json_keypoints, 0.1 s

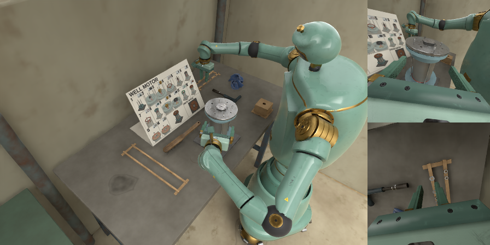R 565 -414 66, -1 0 -100, 90 -44 -1, 29. L 407 126 199, -4 -99 -14, -100 4 0, 108. Base. Camera 374 871 952, 18 -69 -70, -97 -24 -1
{"right": {"points": [566.5, -414.4, 186.1, 542.7, -403.3, 66.4, 587.0, -424.8, 65.8]}, "left": {"points": [411.5, 244.8, 215.1, 343.1, 128.3, 198.6, 471.4, 123.7, 198.8]}, "base": [0.0, 0.0, 0.000]}

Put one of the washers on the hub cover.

{"right": {"points": [574.0, -415.2, 167.5, 553.9, -405.2, 47.6, 593.6, -424.5, 47.5]}, "left": {"points": [411.7, 238.4, 215.7, 343.5, 121.8, 199.1, 471.7, 117.3, 199.5]}, "base": [0.0, -0.1, 0.000]}
